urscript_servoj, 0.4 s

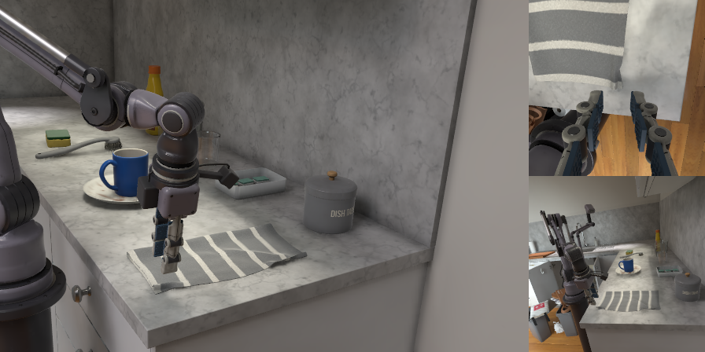R joints 51 -10 117 11 101 -46, 193 -172 75, 3 26 -96, -8 -96 -26, 29. Camera -125 -877 452, 55 78 -30, 83 -56 6
servoj([0.8986, -0.1803, 2.0457, 0.1901, 1.7612, -0.8016])
rq_move(185)

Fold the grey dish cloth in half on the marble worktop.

servoj([0.8014, -0.3687, 1.7909, 0.0349, 1.5934, -0.7235])
rq_move(63)
